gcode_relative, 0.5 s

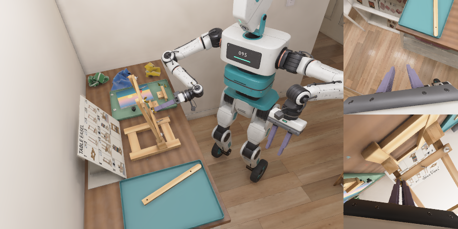R 571 -266 126, 85 -49 -21, 49 55 68, 8. L 489 381 209, 26 -1 -97, -4 -100 0, 42. Base. Camera 1194 553 1042, -48 -54 -69, -69 72 -9

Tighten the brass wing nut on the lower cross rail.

T1 G91 G1 X0.0 Y0.0 Z0.0 A0.3 B-0.1 C0.1 S20.1
